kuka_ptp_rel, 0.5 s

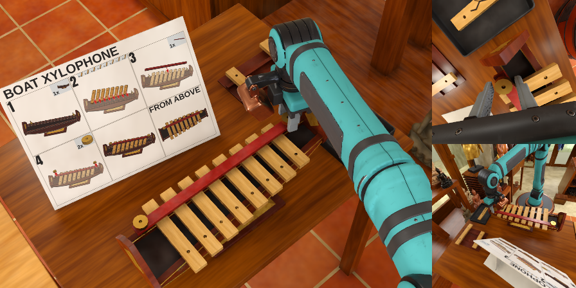R joints 13 13 89 1 78 -93, 767 -161 137, 0 1 -100, -98 17 0, 38. Camera 160 292 1140, 52 -24 -82, -49 -87 -5

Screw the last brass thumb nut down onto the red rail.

PTP_REL {A1 -0.17, A2 -0.09, A3 0.11, A4 -0.62, A5 -0.13, A6 -47.09}
